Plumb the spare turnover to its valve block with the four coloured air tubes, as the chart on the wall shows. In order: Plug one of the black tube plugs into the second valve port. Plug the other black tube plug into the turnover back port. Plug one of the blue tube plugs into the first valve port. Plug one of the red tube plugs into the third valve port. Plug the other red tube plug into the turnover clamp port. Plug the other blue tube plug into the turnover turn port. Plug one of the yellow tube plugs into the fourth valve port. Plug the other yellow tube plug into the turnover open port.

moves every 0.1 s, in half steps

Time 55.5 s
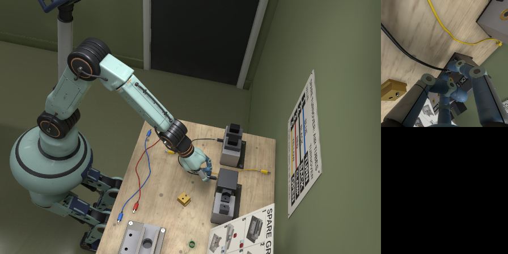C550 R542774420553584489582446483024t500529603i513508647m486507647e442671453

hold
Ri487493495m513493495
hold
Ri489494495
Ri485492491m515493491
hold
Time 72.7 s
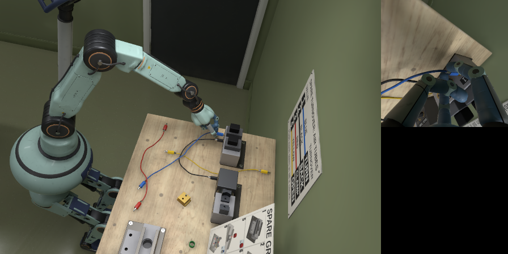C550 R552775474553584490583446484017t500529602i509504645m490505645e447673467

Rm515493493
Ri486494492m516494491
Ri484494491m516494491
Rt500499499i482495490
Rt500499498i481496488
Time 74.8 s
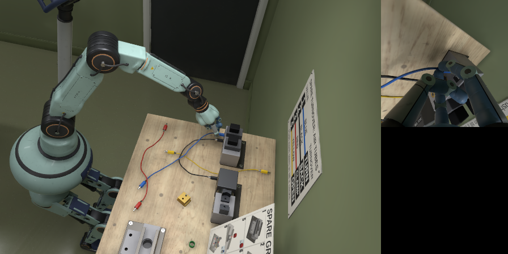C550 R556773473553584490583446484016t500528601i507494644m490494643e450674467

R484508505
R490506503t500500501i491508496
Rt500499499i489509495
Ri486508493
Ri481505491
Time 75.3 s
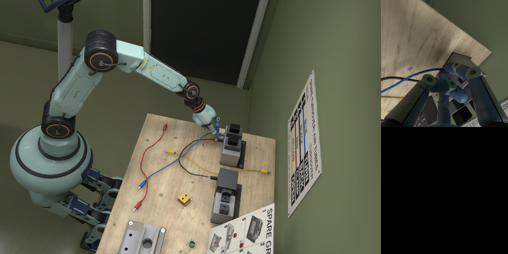C550 R554774473554584489582445484014t500528601i508504646m492502645e448674467

Ri497508497m497502499
Ri505511499m492505499
Rt500501501i506509499m492505499
Ri508506500m492505499
Rt500501502i514505503m494503501
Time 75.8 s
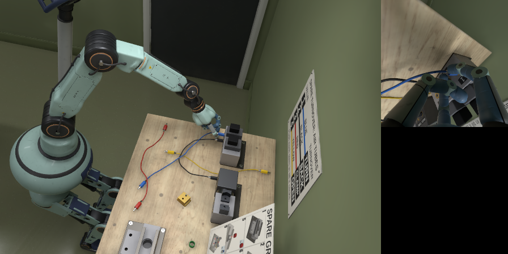C550 R554774474554584490582445484025t500528601i511511643m483507644e448674467

Rt500500501i512502504m498501501
Ri504498503m501500502
Rt500499498i497497501m503500501
Ri495497500m502501501
hold
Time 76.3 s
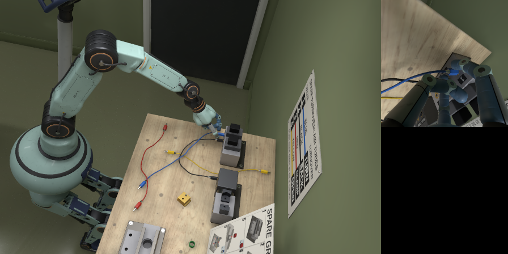C550 R554774474554584490582445484029t500528601i518510646m483509646e448674467

hold
R490476500500494500500
R477454503500486500500t500501501
R454444504500472500500
R436446503500456503500t500501501
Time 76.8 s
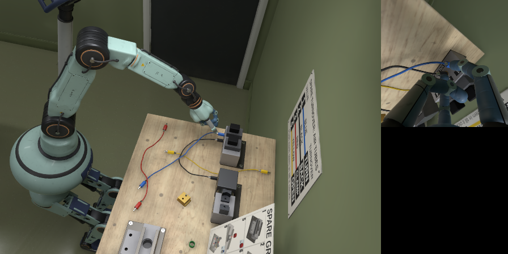C550 R549766474554584496584445494029t500528601i517509646m483510646e440669465

R430462500500448503500t500500501
R433482500500446503500
R432492498498444504500
R428496499498440504500
R423498500500434503500
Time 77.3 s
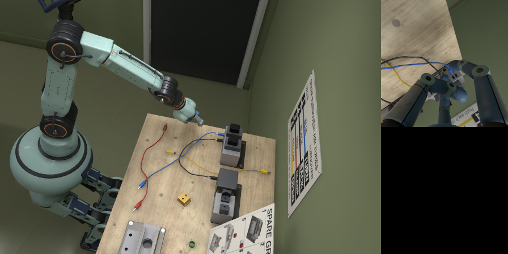C550 R529761475548585521577447536029t500528602i517509646m483510646e424664462

R423502500500432503500
R422504502500432503500
R423506500498432504500
R424512502498432504500
R427522505498430504500
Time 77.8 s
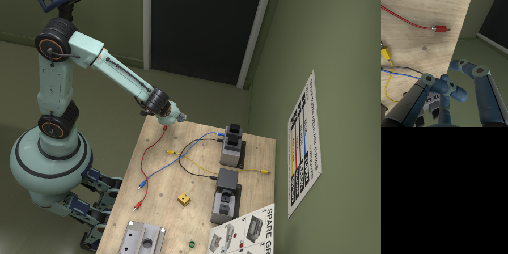C550 R508762476526586544542449575029t500528602i517509646m483510646e418662462

R442532508498442504500
R469538507497464503500
R489532506498484501500
R498516504501494502500
hold
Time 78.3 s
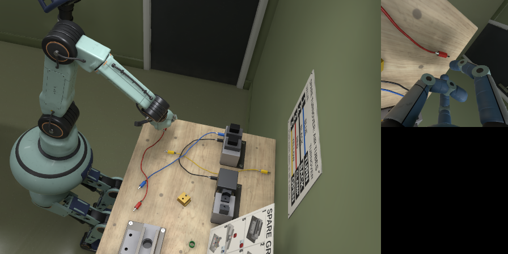C550 R500769478511586549519450584029t500528603i517509646m483510646e423664461

hold
R501512502
R501526504498502501500
R502538506
R501544507
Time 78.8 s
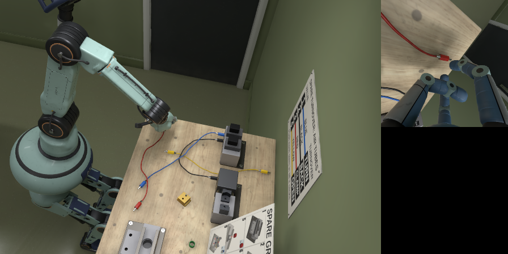C550 R500773479511587549520450584029t500528602i517509646m483510646e427664460

R501548507
R502544506
R500532503
R498516501
R500506500
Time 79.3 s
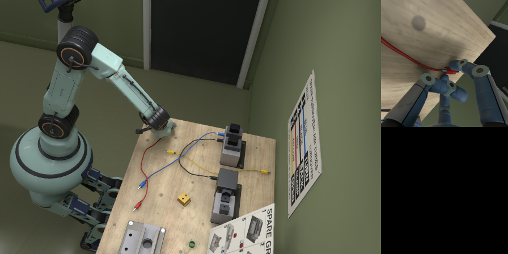C550 R500783480511587549520450584029t500528602i517509646m483510646e433667459

hold
Ri500500501
hold
R501500502i500500502
R503498503
R503496503
Ri501500500
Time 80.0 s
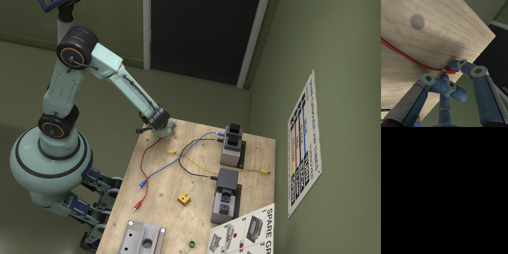C550 R501783480511587549520450584029t500528602i517510648m483510646e433667459

Ri500500499
hold
Ri500500499
Ri492495500m508495501
Ri483490491m517490491
Ri483490490m517490490
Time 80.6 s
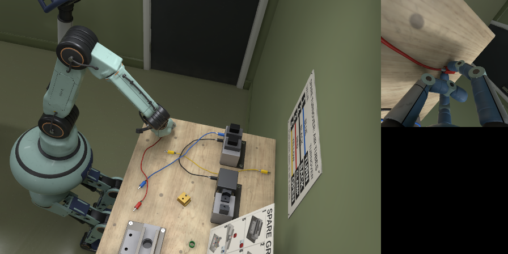C550 R501783480511587549520450584021t500528602i512506647m488506646e433666460

Ri483491489m517491489
Ri481496489m519495489
Ri480499489m520498489
Rt500500499m520499489
Rt500500498
hold
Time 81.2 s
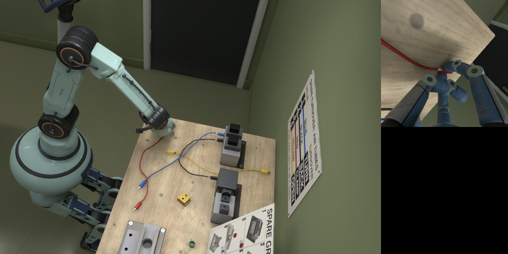C550 R501783480511587549520450584017t500528601i511501644m489502644e433666460

hold
hold
R499476498500506500500
R501448494499514498500
R504424489497526500500
R515416483498538501500
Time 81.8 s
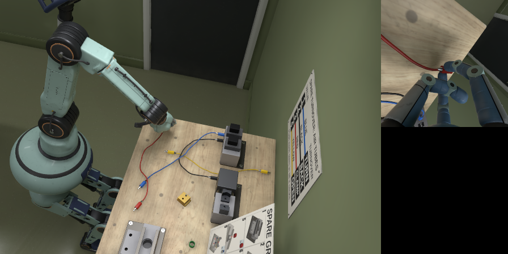C550 R501773479516587546529451582017t500528601i511501644m489502644e424664461

R533430474498552501500
R550456467498562501500
R561474464498568501500
R564486464498570501500
R564494464498568501500
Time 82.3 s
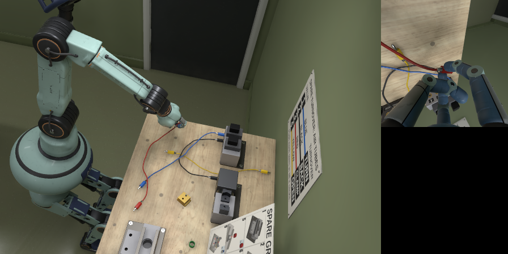C550 R515761470537588529570453555017t500528600i511501644m489502644e417662462

R566498464498568501500
R569500465498570501500
R572500465498570501500
R576504464500570503500
R578510466501564502500
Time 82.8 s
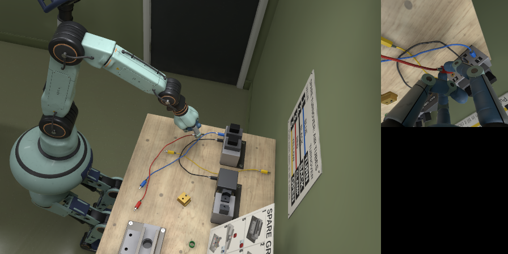C550 R534761459544590501590456502017t500528601i511501644m489502644e429665461

R562514475500544500500
R543514486497524500500
R522508495
R507504499
hold
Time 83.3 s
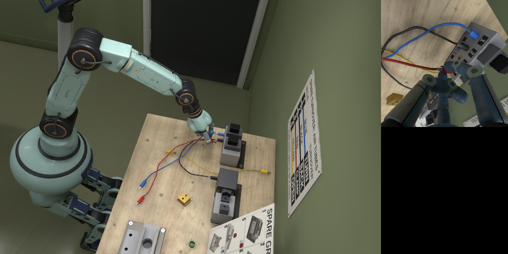C550 R544764455543590491588456483017t500528600i511501644m489502644e439669461

hold
hold
R502510506502502499500
R507520512502504499500
R512528511500506500500
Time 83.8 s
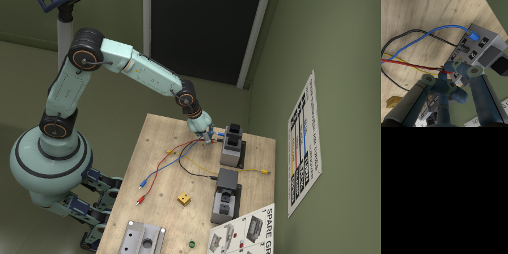C550 R545766456543590491588456481017t500528601i511501644m489502644e440669462

R516530507500508500500
R518528506502508499500
R517524505500506497500
R515516503499504498500
R511510501500504500500
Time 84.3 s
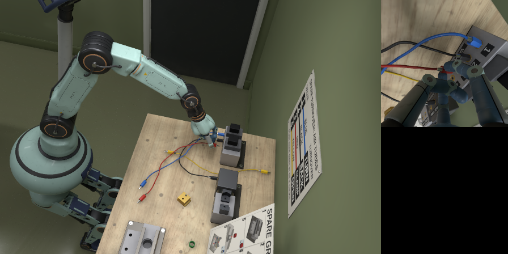C550 R549773458543589488586455476017t500528600i511501644m489502644e446673463

R510506500
R512500498
R513500497
R513500497
R510500497
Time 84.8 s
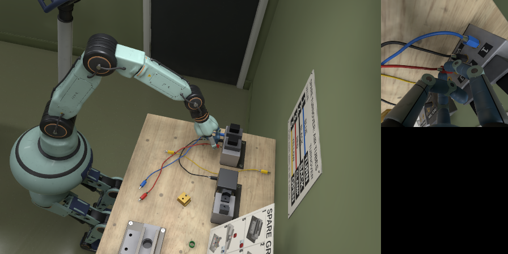C550 R552773457543590488586455475017t500528601i511501644m489502644e449674463

R510498497
hold
R504500499
hold
hold
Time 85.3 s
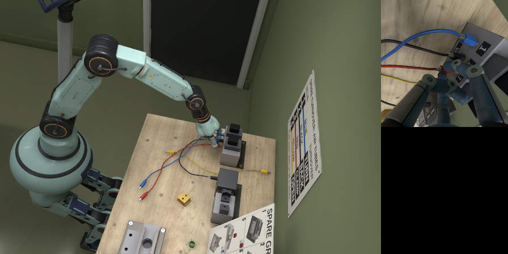C550 R553773457543590488586455475017t500528600i511500643m489501643e450675462

R512500498499500498500
R520500496
R523502497
R519500498
hold
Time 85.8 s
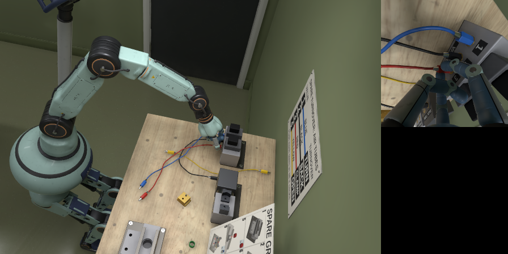C550 R556773457543590487586455475018t500528601i510495642m489497642e452676462

R507500499
R500500500
R498500501
R498500501
hold
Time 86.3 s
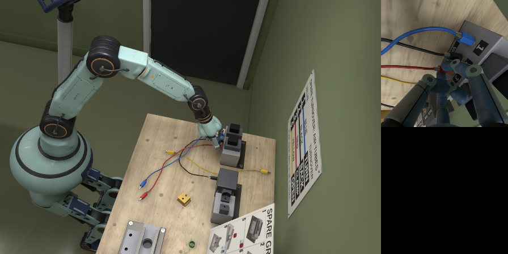C550 R555773457543589487586455475017t500528600i510497643m489499643e451676462

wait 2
Rt500500501i509505500m492505499
Rt500500502i508505499
Ri508505499m492505499
Ri506505503m495504502
Rt500500498i500505504m501503503
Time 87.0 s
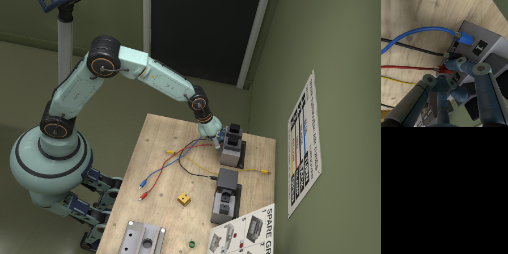C550 R556773457543589487586455475027t500528603i517503642m481505642e451676463

Ri493503502m503501503
Ri488501501
Ri496500502m503499501
Rt500500501i502500502m502500501
Ri507500501
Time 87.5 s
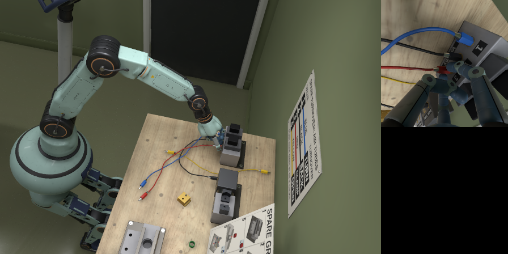C550 R555773457543589487586455475023t500528601i512506646m485506645e451675463

Rt500500501
Rt500500501i501500500m501501500
R497500500t500500501i498501500m501501501
R483500501498494494500i497501500
R471502503497488487500i498501500
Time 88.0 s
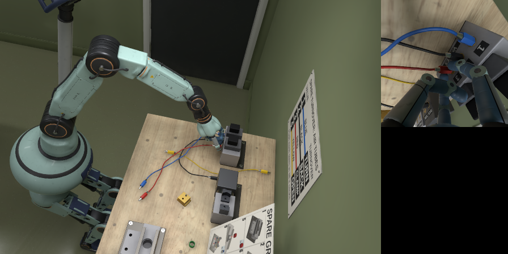C550 R554773457545588488585453477024t500529602i514507646m486507646e450674462

R468504502496488485500
R474506503497490487500
R484506503
Rm501501500
hold
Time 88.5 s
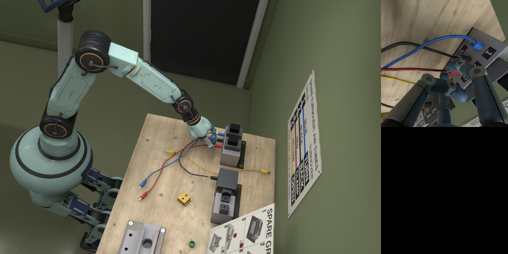C550 R549774457554584489582445484024t500528602i514507646m486508647e444671462

hold
Ri487493495m513493495
hold
hold
Ri486493492m514492492
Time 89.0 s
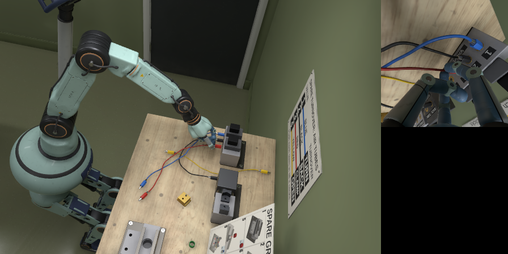C550 R549774457554584490582445484015t500529602i509503645m492504646e444671462

Ri485494492m515492491
Rt500500499
Rt500500498i486496493m514494492
Rm514495492
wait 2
R513498497
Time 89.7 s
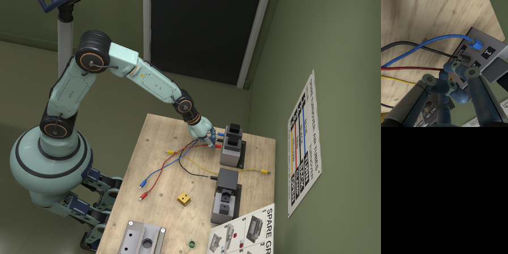C550 R549774457554584490582445484014t500528600i508502645m492503646e444671462

R527496496
R532494495
R533494494
R531496493t500500502i487507496m514505495
R527498496t500499500i487508497m514507496
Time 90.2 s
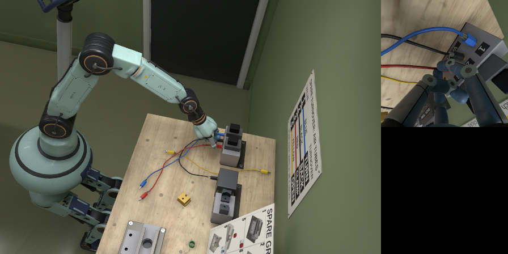C550 R554773457553584490583446484019t500528601i507490641m492491641e448673462

Rm514507496
R513500497
R502504499
R491506502
R484508503
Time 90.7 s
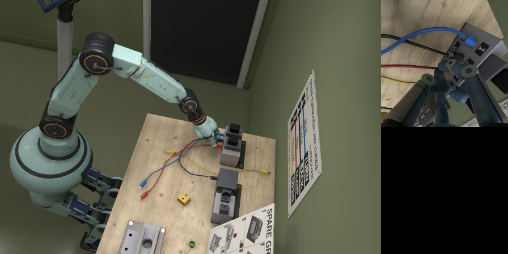C550 R553773457553584490582446484016t500527600i507493643m492494643e447673462

R483508504
R488506502
hold
R497502500t500501502
Rt500501499
Rt500500499i506504501m496503500
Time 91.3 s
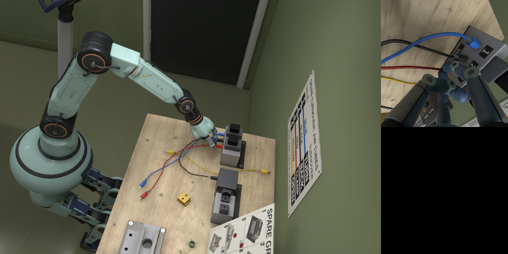C550 R551774457554584490582445484013t500528601i507500645m492501645e445672462

Ri508504500m492504500
Ri509504499m491504499
Rt500500501i509504499m492504499
Ri506505501m495504501
Rt500501501i502504502m498504502
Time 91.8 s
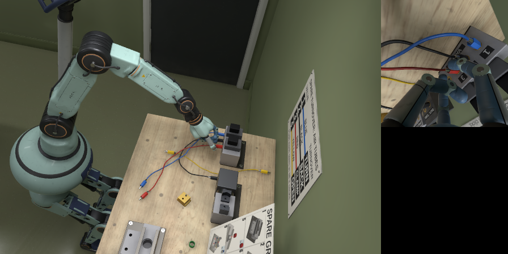C550 R551774457553584489582445484028t500528601i518506644m483507644e445672462

Rt500501502i499503502m500503502
Ri498502501m501501501
Ri497502501
Ri499500501
Rm501500500
Ri500499500
hold
R497496500
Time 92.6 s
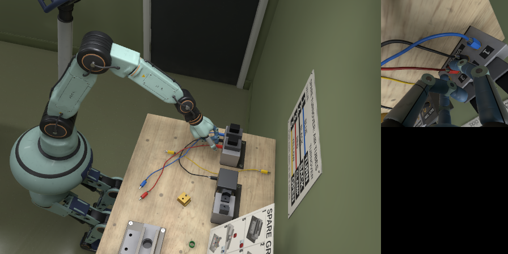C550 R551774457554584489582445484028t500529603i517509647m483509646e445672462

R488476502500504500500
R474454500500514500500
R453444486501532502500
R435448468501552502500
R426464449500566503500
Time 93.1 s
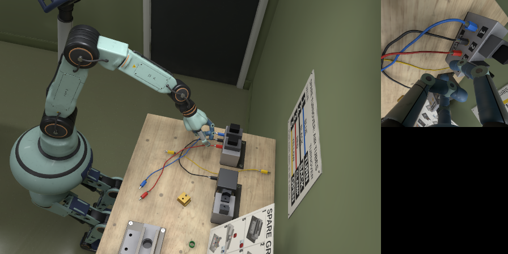C550 R541763454549584478577446465028t500529603i516509647m484509646e434667463

R425482439500572503500
R426492434501574502500
R428496433501574502500
R426500431503574503500
R428502430501574504500
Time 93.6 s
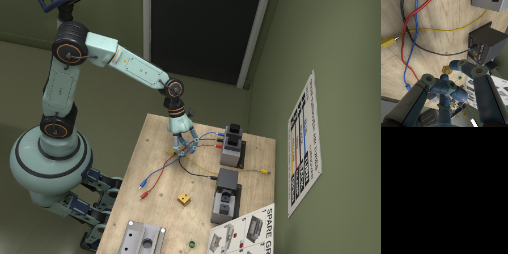C550 R520760436525585454539448424028t500529603i516509647m484509646e428665462

R429504429501574504500
R428504427501576502500
R429506429501574502500
R428510427501574502500
R429518429501574502500
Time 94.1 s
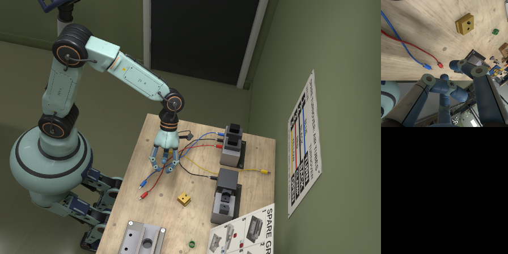C550 R500762417491586450483449415028t500529603i516509647m484509646e431666460

R435524432501570502500
R457532453501548502500
R478534476500524500500
R492524493500508500500
R499508498
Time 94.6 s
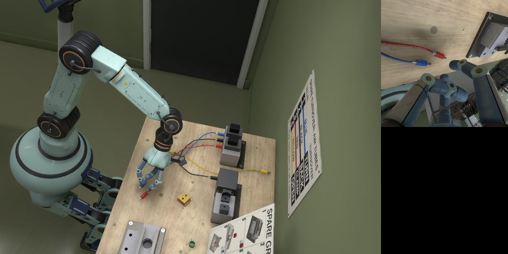C550 R490769406473587458454450427028t500529603i516509647m484509646e436668456

hold
hold
R500512500500508500500
R500526500500518500500
R500538497498520501500
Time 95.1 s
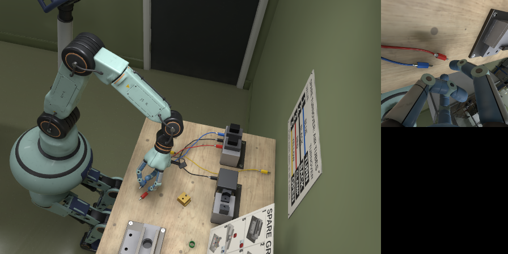C550 R490771406471587460449450430028t500529603i516509647m484509646e439669455

R499544498500520500500
R496546498500514500500
R495544497
R497532497
R499518498
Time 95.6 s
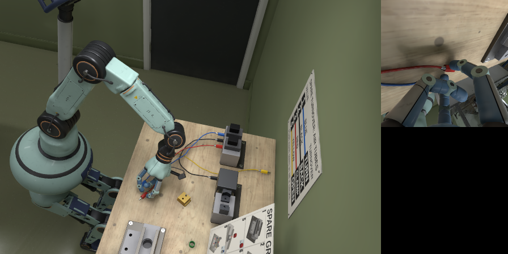C550 R489782406466586462443449435028t500529603i516509647m484509646e446673452

R499508498
hold
hold
Ri501501500
hold
R500498500i502501500
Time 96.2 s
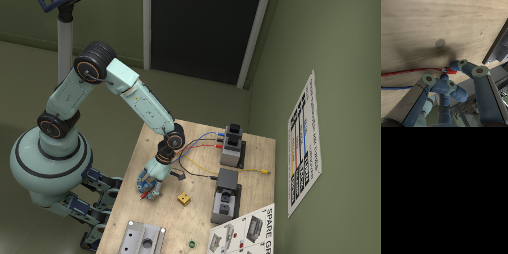C550 R489783406466586462443449435028t500529603i517510647m484509646e447673452

R500496500m500501501
Ri501500500
Ri499499500
hold
hold
Ri487493495m514491494
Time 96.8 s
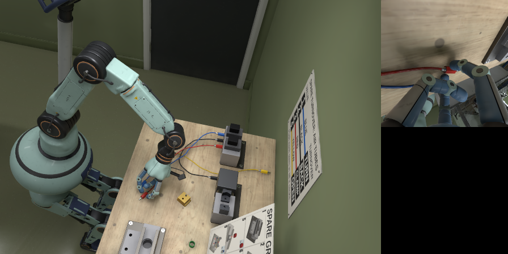C550 R489783406466586462443450435028t500529603i516509647m484510647e446673452

Ri483491491m517490491
Ri484491490m516490490
Ri483492489m517492489
Ri483495490m517495490
Ri483497491m517497491
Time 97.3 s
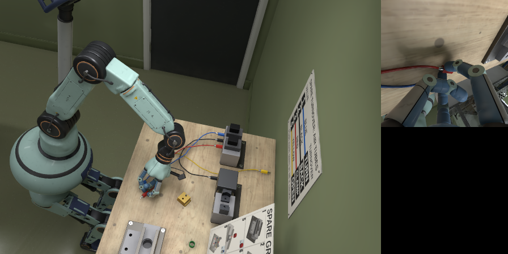C550 R489783406466586462443450435017t500528601i512502643m490501643e446673452

Rt500499498
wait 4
R501476502500492500500
R504448505500482500500
R510426502502468499500
R516420497502454499500
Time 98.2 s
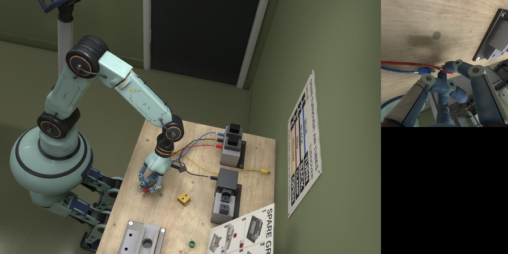C550 R490773406472587459452450428017t500528601i512502643m490501643e439669455

R525436490502444499500
R533458484502436499500
R536474478500434500500
R538484474500434500500
R540490473502432499500
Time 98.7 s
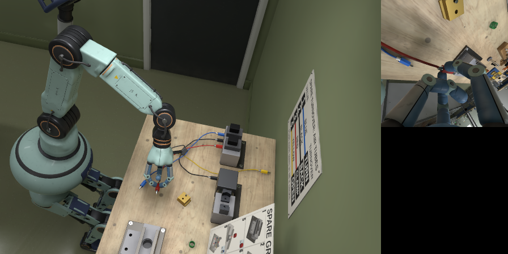C550 R500762401499588452499452412017t500528601i512502643m490501643e428665458

R540494473502432499500
R541496472502432499500
R543498470501432502500
R542498469501432502500
R542500469501432502500
